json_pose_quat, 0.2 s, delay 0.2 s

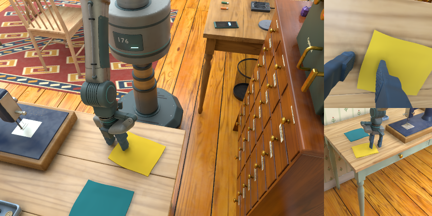R 670 147 779, 3 15 -99, 22 96 15, 46. Camera 1057 396 1476, -63 -17 -76, -23 97 -2
{"arm": {"position": [0.670, 0.147, 0.779], "rotation": [0.007, 0.111, 0.991, 0.075], "gripper": 0.046}}

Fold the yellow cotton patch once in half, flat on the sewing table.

{"arm": {"position": [0.669, 0.147, 0.775]}}
